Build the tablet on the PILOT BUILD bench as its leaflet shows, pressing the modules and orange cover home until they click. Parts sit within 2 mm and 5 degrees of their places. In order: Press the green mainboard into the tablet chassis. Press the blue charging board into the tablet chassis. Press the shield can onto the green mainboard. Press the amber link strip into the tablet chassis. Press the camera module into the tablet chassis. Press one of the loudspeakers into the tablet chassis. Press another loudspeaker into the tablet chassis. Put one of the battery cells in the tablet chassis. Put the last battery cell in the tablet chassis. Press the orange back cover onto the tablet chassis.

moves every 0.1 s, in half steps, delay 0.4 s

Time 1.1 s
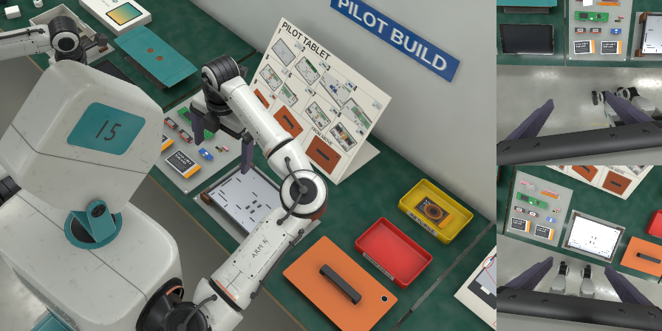C553 R487766451499600499580500440128e527715389 L402775486499600500580501440128e332709458

hold
B501500495
B504500481
B508500463
L504500502 B511499448
R504502499 B513499440
R503500497 L503500500 B513499438
L501500499 B512500444
B509500456
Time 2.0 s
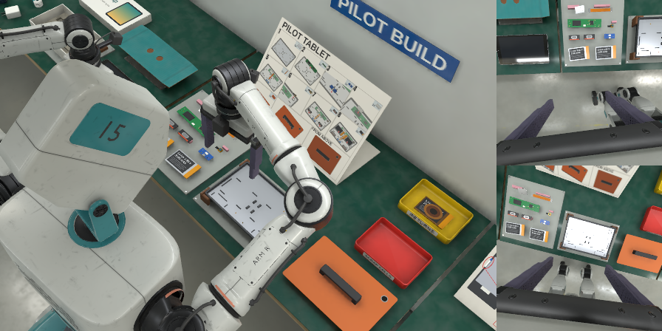C553 R498766447499600499574500432128e531715381 L416775490499600500573500432128e344709469

L497500500 B506500472
hold
R497500503 L496500501
hold
hold
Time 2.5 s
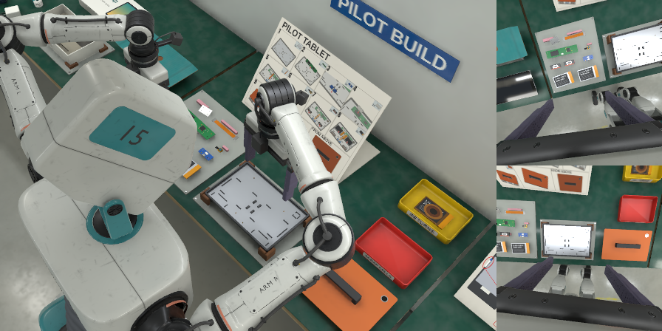C553 R516766435499600499560500420128e537715364 L444775493499600500560501420128e369709486

R501500499
hold
hold
hold
hold
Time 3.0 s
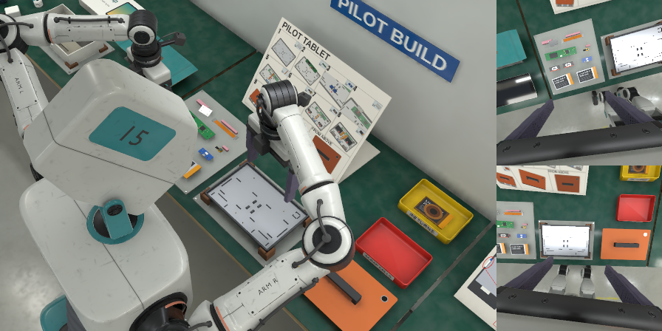C553 R516766436499600499560500420128e537715365 L444775493499600500560501420128e368709486

L497500505
L495500512500502497500
L492502521499502496500e485512498
L489504526498502494500e480514496
L487504530499504493500e478520496
L482508534499506493500e476526497
L481512539499508493500e475532499
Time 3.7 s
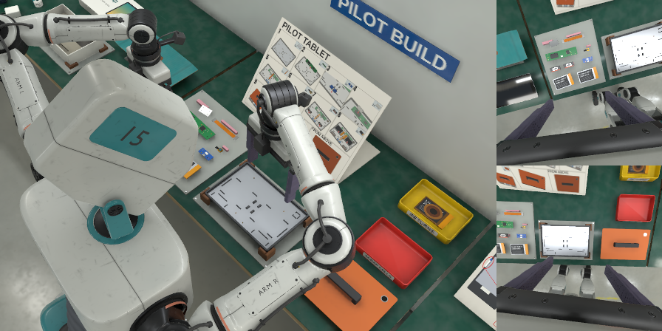C553 R516766436499600499560500420128e537715364 L443775495500600500559500419128e367711486

L481516541498510491500e476538500
L481522541496514490500e476544500
L482530540496516490500e480548502
L488536538499518490500e486552505
L492542534498522491500e494554508
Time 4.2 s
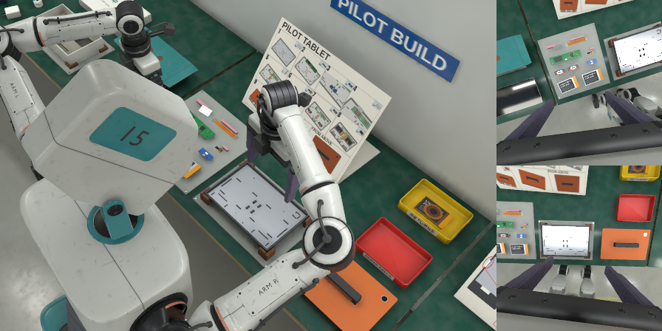C553 R516766436499600499560500420128e537715364 L438778506509600497553493416128e360719485

L500548530498526491500e502556511
L508552525498530491500e509560516
L519552521500534492500
Re500502500 L527552516502538493500e529552520
L535552512503542495500e536548522
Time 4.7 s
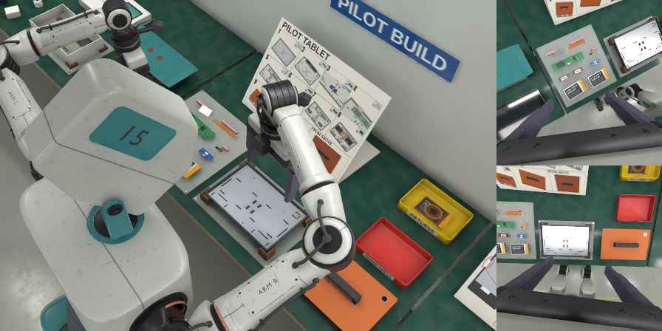C553 R516766435499600499560500420128e537715364 L435787515517598492537486408128e357734487

L542544511504544496500e543536524
L543542510506544498500e547528523
L546534510509544498500e552522523
L546528510511546501500e554512522
L545520511513546502500e555502520
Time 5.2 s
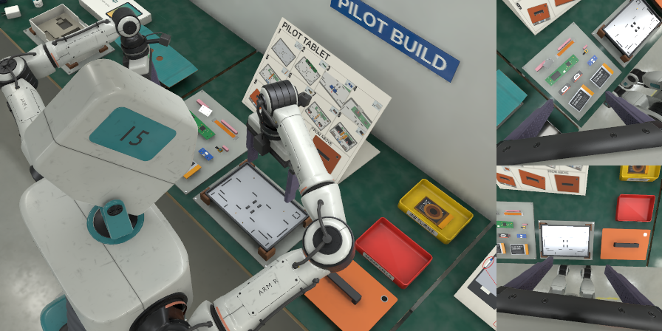C553 R516766436499600499560500420128e537715365 L443802519519597484497484401128e366748493

L543512512514542504500e554492519
L539506514514540504500e551492516
L534500518515538505500e546488513
L530496519514534506500e545480511
L524492518514528506500e536484508
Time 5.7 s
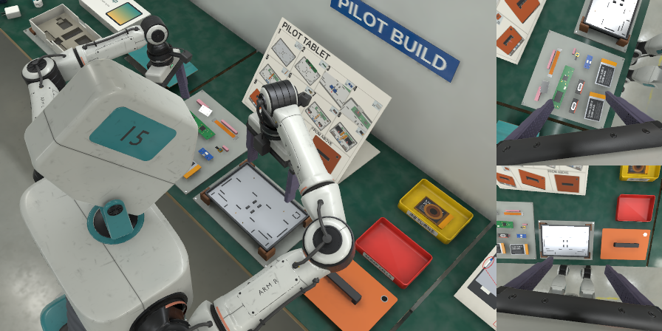C553 R516766436499600499560500420128e537715365 L454809522512598486459492409128e381750499

L519490518511524506500e528484504
L515490516510520505500e525484504
L512490513510516505500e518486502
L507494507507510505500e515490502
L504496504504506502500
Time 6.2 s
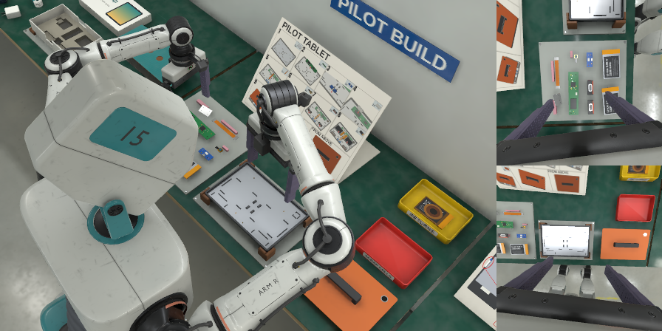C553 R516766436499600499560500420128e537715365 L462808527503600496432499426128e392746501

hold
hold
hold
R519508483500510500500 L499524501500500500460
R539516463500522500500 L499550501500500500460
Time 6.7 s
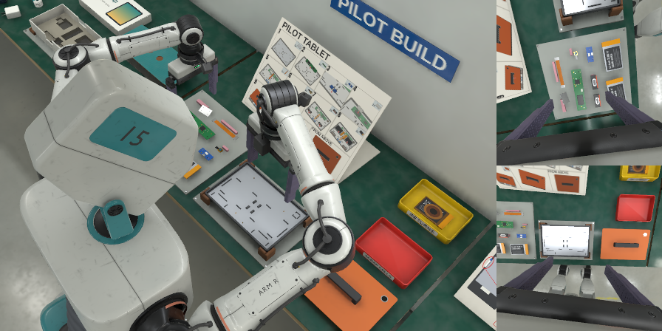C553 R516766436499600499560500420128e537715365 L464806530500600501424501434128e395744502

R557526447500538500500 L500570500500498500460
R569530436500550500500 L500576500
R575532431500556500500 L500564500
R576534429499560501500e526514418 L500544500500500500460
R576534429499560501500 L501522499500500500460
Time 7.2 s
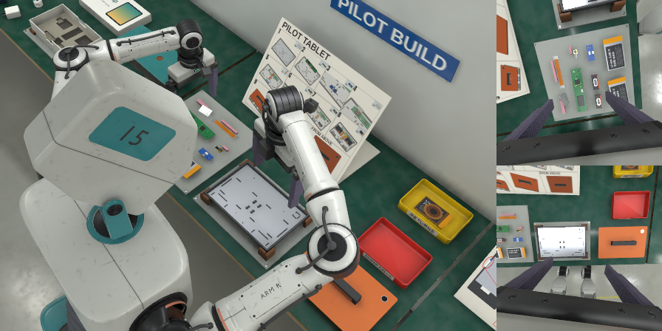C553 R524770429499600500546500411128e542717357 L464816530500600501425501434128e395747501

R578534431500560500500 L501508499499502499473
R576536432500560500500
R575536434499558499500 L500500500500500500500
R575534434497558500500
R576534435500558500500
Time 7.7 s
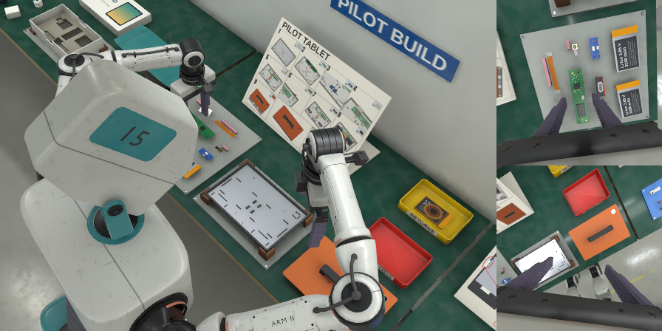C553 R543778411498600500498500400128e549722334 L464826530500600501425500434046e396751501

R572534439500556500500e499514450
R563528444499550499500e497508460
R548520455499534499500 L497500500
R535516467499518499500
R522510480 L500500500
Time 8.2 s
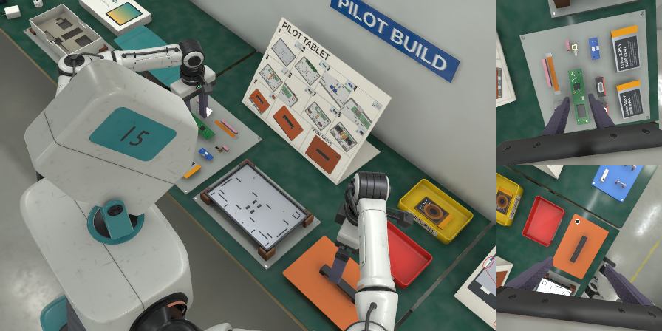C553 R564788393498600501445500417128e550728318 L464826530500600501425500434046e396751501

R512506489
hold
R501500499500500500500
hold
hold
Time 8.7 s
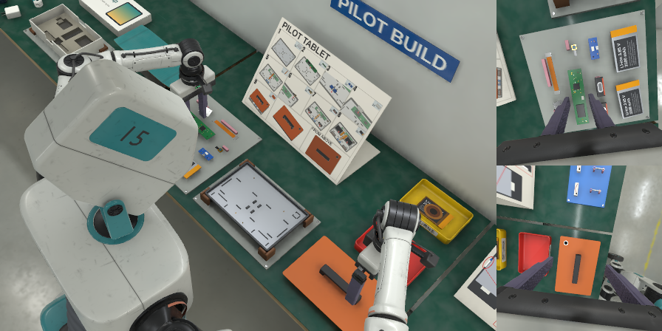C553 R574792383499600501427500431128e549730312 L464826530500600501425500434046e396751501

L500504500
L500510503501498499500
L500514503
L500512500
L500508500
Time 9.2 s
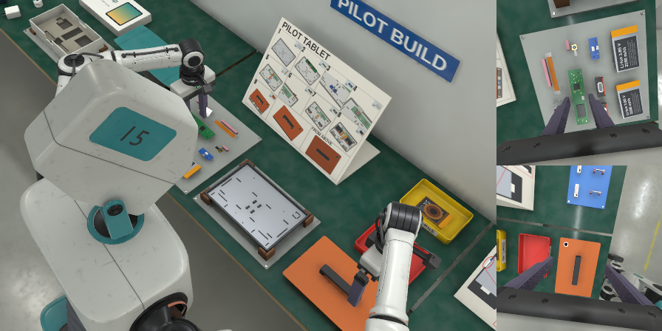C553 R574792383499600501427500431128e549730312 L464826530500600501425500434046e396751501

L500504500
hold
L500500500500500500481
L500500500
hold
